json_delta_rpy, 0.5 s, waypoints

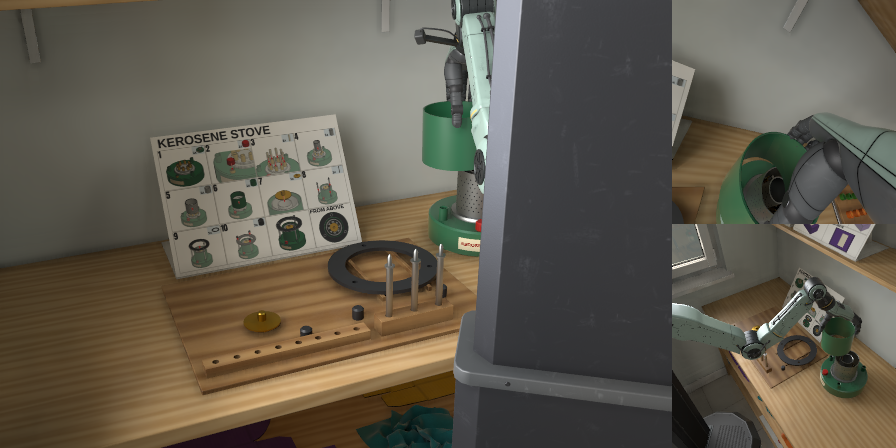R 731 216 304, -1 0 -100, 99 12 -1, 115, tips 19 -21 143, 28 134 144, 5 133 146, -16 127 145. Base. Camera -787 89 721, 88 23 -41, 24 -97 -2

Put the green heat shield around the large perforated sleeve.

{"arm": {"position": {"x": 50.4, "y": -56.4, "z": -12.2}, "rotation": {"roll": -0.3, "pitch": -0.5, "yaw": -5.7}, "thumb": {"thumb_x": -2.1, "thumb_y": 18.3, "thumb_z": 4.0}, "index": {"index_x": -1.5, "index_y": -18.5, "index_z": 5.4}, "middle": {"middle_x": 0.8, "middle_y": -11.7, "middle_z": 2.2}, "ring": {"ring_x": 0.1, "ring_y": -3.7, "ring_z": 0.8}}, "base": {"forward": 0.3, "left": -0.1, "turn_left": 0.0}}
